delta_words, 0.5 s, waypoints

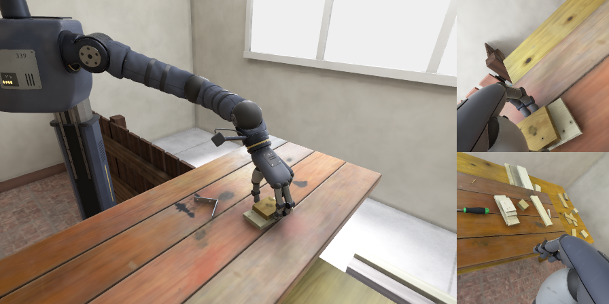R -600 162 350, 0 100 0, 3 0 -100, 96, tips 15 -12 123, 21 106 124, 4 106 125, -13 107 122, -28 104 102. L 102 403 509, 0 100 0, -64 0 77, 55, tips 15 -11 124, 24 -81 125, 7 -81 125, -10 -42 56, -22 -42 51. Camera 430, 1 45 89, 100 -2 0

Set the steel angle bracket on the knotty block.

R right 0 L right 0 open 16t500508500i500491500m500491500r500501509l501503508
